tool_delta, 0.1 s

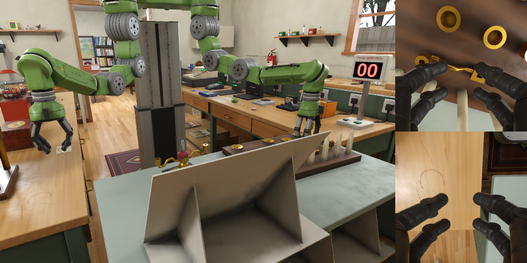R -461 291 713, 0 100 0, 89 0 45, 29, tips 18 -23 147, 18 22 147, -18 22 147, -18 -22 147. L 426 349 895, 1 100 -2, 74 1 67, 32, tips 18 24 146, 18 -24 146, -18 -24 146, -18 24 147. Base. Camera 1321, -1 33 94, 100 2 0

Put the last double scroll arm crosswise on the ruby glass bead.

R500500500500500500501t500500499i500500500m500500500r500500500 L480531517499501510501t500500500i500500500m500500500r500500499 B500500500
